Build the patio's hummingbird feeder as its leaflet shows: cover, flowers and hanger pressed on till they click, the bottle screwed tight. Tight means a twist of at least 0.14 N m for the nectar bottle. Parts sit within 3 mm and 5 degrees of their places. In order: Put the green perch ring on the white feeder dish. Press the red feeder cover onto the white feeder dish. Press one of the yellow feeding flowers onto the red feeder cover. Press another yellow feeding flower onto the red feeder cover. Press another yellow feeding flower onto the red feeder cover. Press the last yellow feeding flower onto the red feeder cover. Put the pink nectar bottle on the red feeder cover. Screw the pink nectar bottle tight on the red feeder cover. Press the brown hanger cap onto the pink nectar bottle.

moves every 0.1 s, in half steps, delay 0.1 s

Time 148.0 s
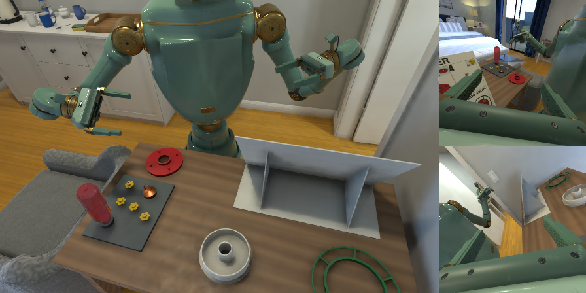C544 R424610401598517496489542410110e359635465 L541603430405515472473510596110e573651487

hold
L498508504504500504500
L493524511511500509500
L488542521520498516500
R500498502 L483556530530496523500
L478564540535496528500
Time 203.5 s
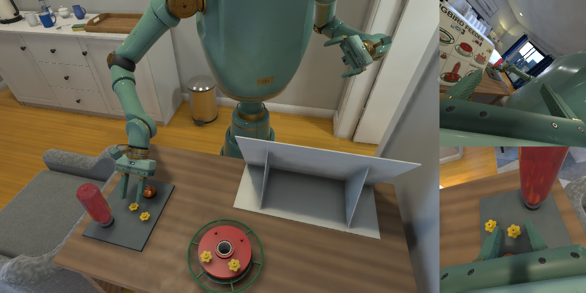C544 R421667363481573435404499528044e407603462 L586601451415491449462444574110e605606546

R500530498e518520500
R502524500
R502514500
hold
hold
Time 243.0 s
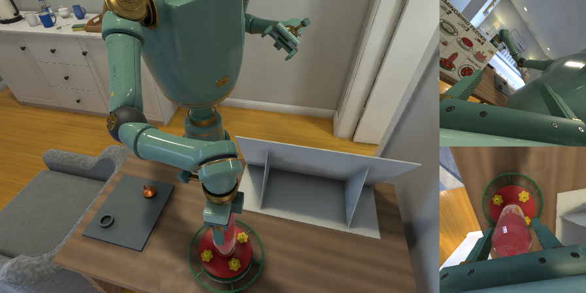C544 R493640327500600500511500599072e436597370 L542601482452491413430444544110e510606573

R500498500500386500500e504502502
R500498500500386502500
R500500500500386502500
R500500500500386500500
R500500500500386500500
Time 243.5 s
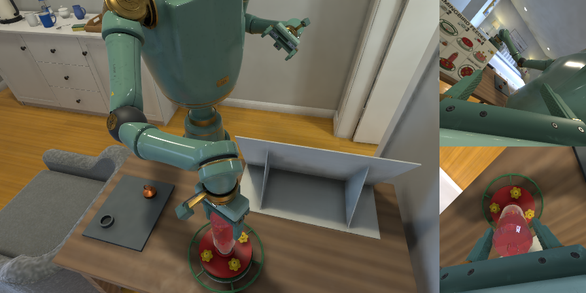C544 R493640327500600501411499547072e437597370 L542601482452491413430444544110e510606573

R500500500500386500500e502504502
R500498500500386500500
R500500502500388500500
R498500500500388500500
R498500500500386500500e502502502
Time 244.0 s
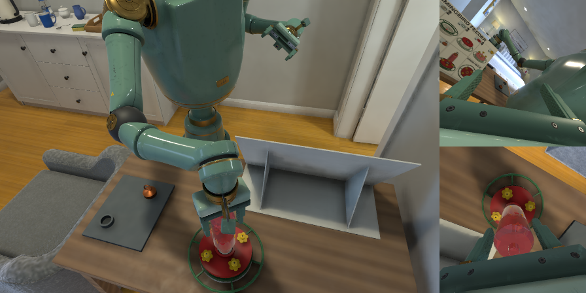C544 R493640327500600500412500452072e437597370 L542601482452491413430444544110e510606573

R500498500500384500500
R500500502500394500500
R500500500500424500500
R500500500500460500472
R500498500500484500500
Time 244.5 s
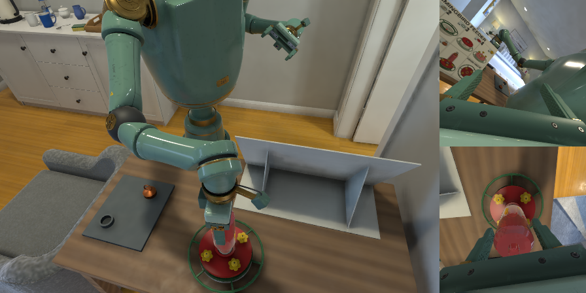C544 R493641327500600500491500400072e436597371 L542601482452491413430444544110e510605573

hold
hold
R500498500500508500500
R500502500500546500500
R500504500500586500500e504506504
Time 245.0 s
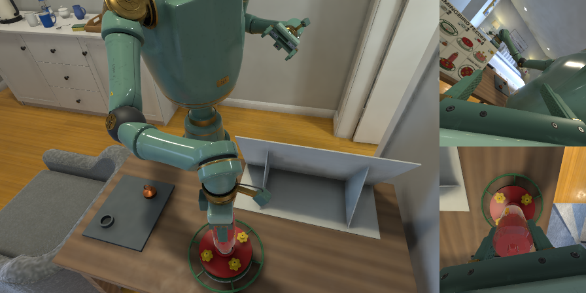C544 R493641327500600500496500400055e436597370 L542601482452491413430444544110e510606573

R500504500498602500500
R500504502498604500500
R500506502498608500500
R500506502498608500500
R500506500498606500500
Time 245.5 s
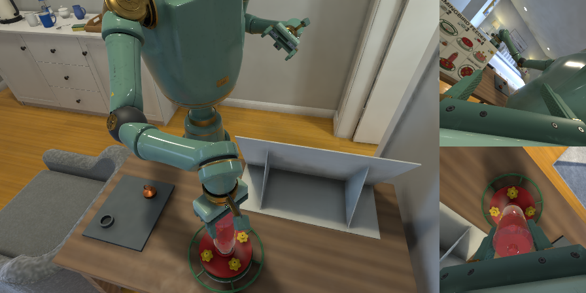C544 R493641327500600500412500453055e437597370 L542601482452491413430444544110e510606573

R500506500498606500500e501508506
R500506502498608500500
R500506502498608500500
R500506502498608500500
R500506500498606500500
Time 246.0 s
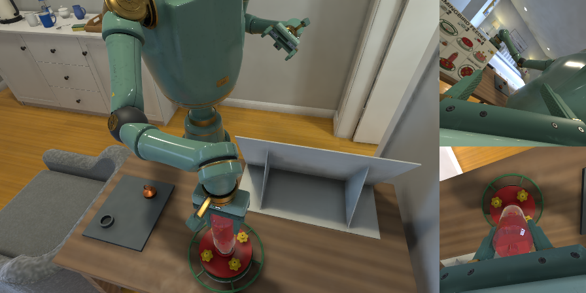C544 R493641327500600501409499542055e437597371 L542601482452491413430444544110e510606573

R500506500498606500500
R500506500498608500500e501508506
R500506500498608500500
R500506500498608500500
R500506500498606500500
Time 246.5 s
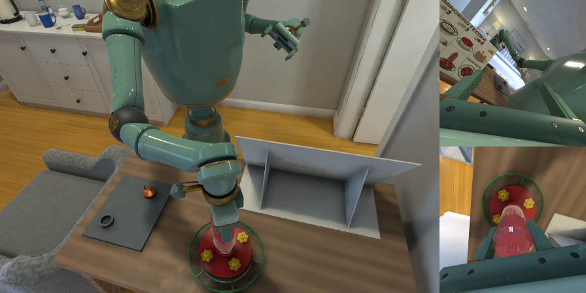C544 R493641327500600501498499600055e437598371 L542601482452491413430444544110e510606573

R500506500498606500500
R500506500498606500500
R500506500498608500500e503508506
R500506500498608500500
R500506500498608500500
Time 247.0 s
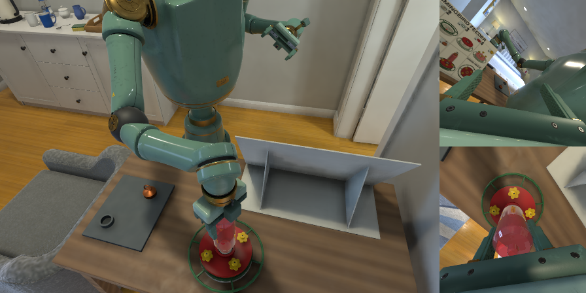C544 R493641327501600501585499553055e438599372 L542601482452491413430444544110e510606573

R500506500498606500500
R500506500498600500500
R500504500498562500500
R500504500500520500500
hold
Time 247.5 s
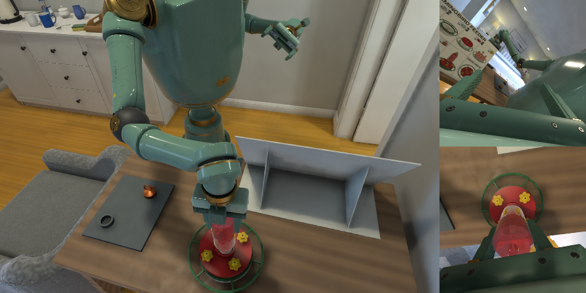C544 R493641327501600500598499479055e438599372 L542601482452491413430444544110e510606573

hold
R500502500500500502517
R500500500500492502500
R500498500500452500500
R500498500500408500500e500502502
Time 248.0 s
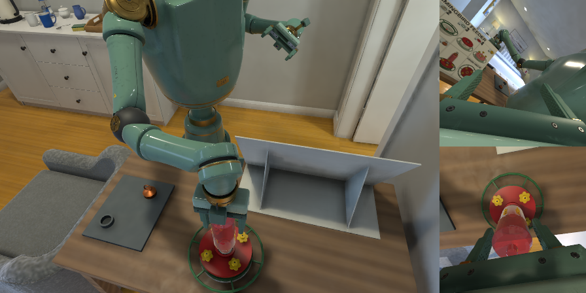C544 R493641327500600500600500493072e438599372 L542601482452491413430444544110e510606573

R498498502500390500500
R500500502500388500500
R500500500500386500500
R500500500500386500500
R500498500500384500500e502500500
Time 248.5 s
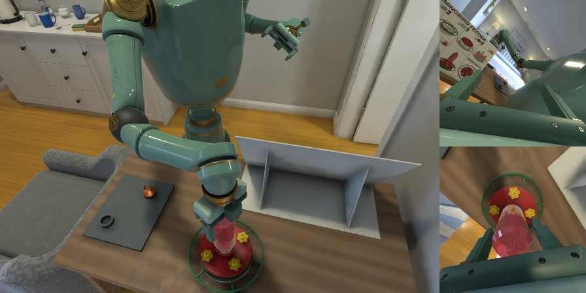C544 R493641327501600501552499585072e437598371 L542601482452491413430444544110e510606573

R500498500500386502500
R500500500500386502500
R500500500500388500500
R498500500500388500500
R498498500500386500500e502502502
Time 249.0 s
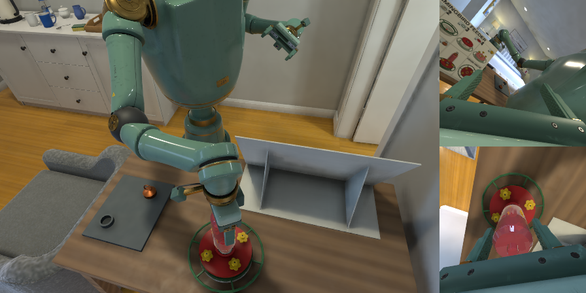C544 R493641327500600501448499586072e437598371 L542601482452491413430444544110e510606573

R500498500500386500500
R500500502500386500500
R500500500500388500500
R500500500500386500500
R498498500500386500500e500502502
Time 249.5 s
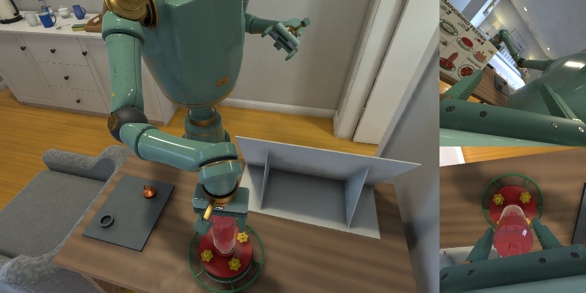C544 R493641327500600501400500493072e437597371 L542601482452491413430444544110e510606573

R498498500500386500500
R500500500500388500500
R500500500500388500500
R500500500500386500500
R500498500500394500500e500504502
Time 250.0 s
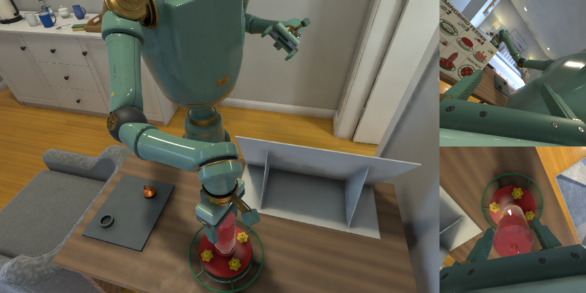C544 R493641327500600500461500408072e437597371 L542601482452491413430444544110e510605573

R500498500500424500500
R500500500500460500472
R500500500500484500500
hold
hold
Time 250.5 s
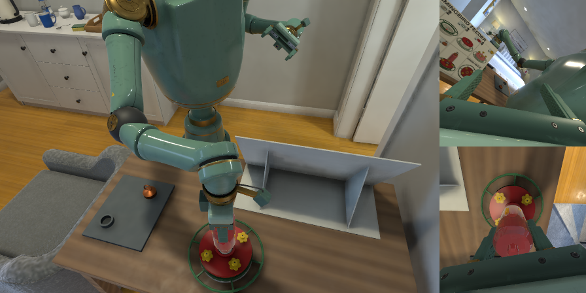C544 R493641327500600500499500400055e437598371 L542601482452491413430444544110e510606573

R500500500500508500500
R500506500500548500500
R500510500500590500500
R500512500498606500500
R500512502498610500500
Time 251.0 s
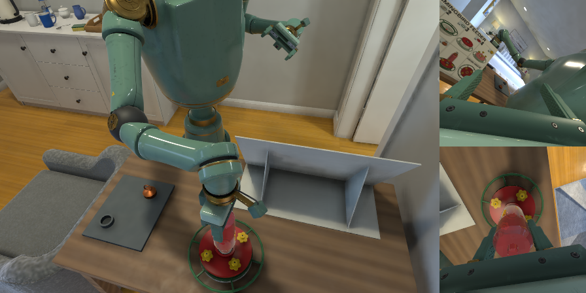C544 R493641327500600500454500411055e437597371 L542601482452491413430444544110e510606573

R500512502498610500500e501510508
R500512502498612500500e503512510
R500512502498610500500
R500512502498612500500
R500512502498610500500
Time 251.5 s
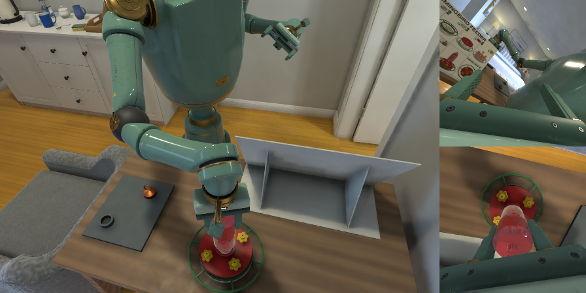C544 R493641327500600501400500495055e438598371 L542601482452491413430444544110e510606573

R500512502498610500500
R500512502498612500500
R500512502498610500500e503512508
R502512502498610500500e505514511
R502512502498612500500
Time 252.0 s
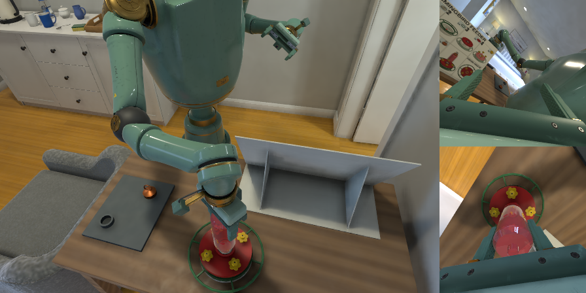C544 R492642327500600501456499590055e439599372 L542601482452491413430444544110e510606573

R502512502498610500500
R502512502498606500500
R500512500498592500500
R502512500498576500500
R502512500498566500500
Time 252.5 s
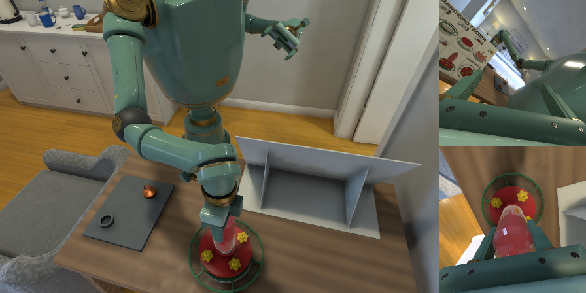C544 R493642327501600501544499590055e439600373 L542601482452491413430444544110e510606573

R502512500498562500500
R500512500498540500500
hold
R500510500
hold
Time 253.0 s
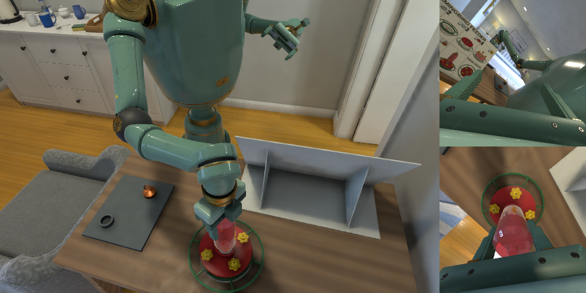C544 R493642327501600500567499574055e439600373 L542601482452491413430444544110e510606573

hold
R500506500
R500500500500504502517
hold
hold
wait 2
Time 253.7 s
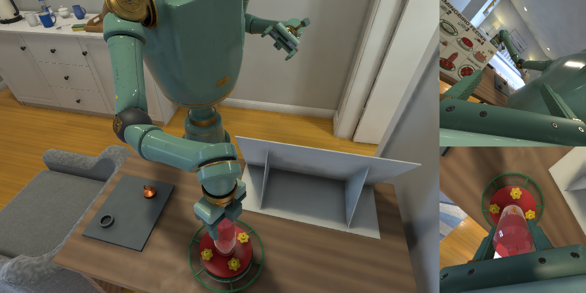C544 R493642327501600500568499573060e439600373 L542601482452491413430444544110e510606573

hold
R500494500
R500470500e504496496
R500442500e499484488
R500426500e489460471
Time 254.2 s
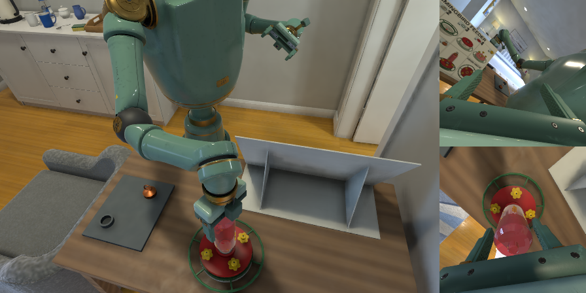C544 R493639327500600500568500573072e439600373 L542601482452491413430444544110e510606573

R498426502500500500500e474446463
R485450513498494500500e457456469
R469480527496484504500e439474484
R453504543491472507500e426490498
R440520554489462511503e418506512
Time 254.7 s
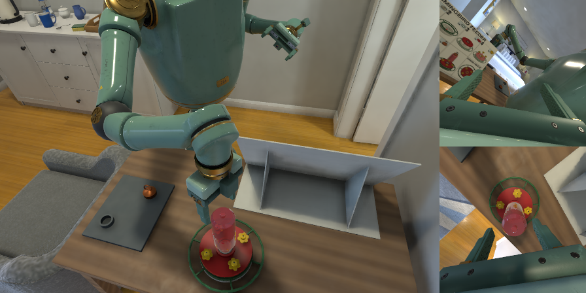C544 R488625331499600496562504579072e425589366 L542601482452491413430444544110e510605573

R432530559486450515500e419514522
R429532561484442520492e421514528
R429534563483436524500e426512531
R429534563483434528500e432508531
R429532561484434535500e439502528
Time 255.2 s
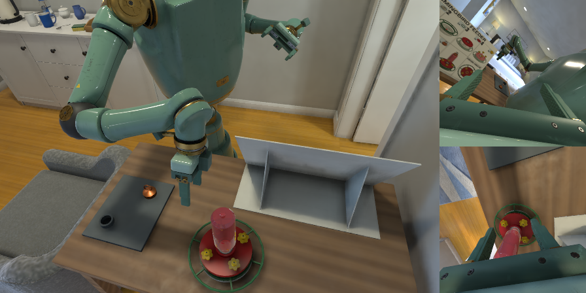C544 R470633347489597477512525596067e404593374 L542601482452491413430444544110e510606573

R430532559486434539495e445496527
R432532559488436541500e451494525
R432530559490440543500e457496524
R432534559491442545500
R431540561493444548500
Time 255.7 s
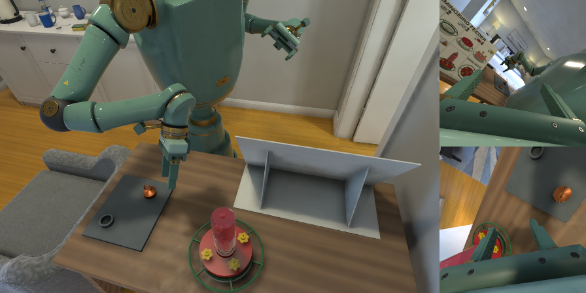C544 R451641364477585454445528579062e391592381 L542601482452491413430444544110e510606573

R431548561495450548500
R434554558496458544500
R447552547497468534500
R458550540498478524500
R471538529499488514500
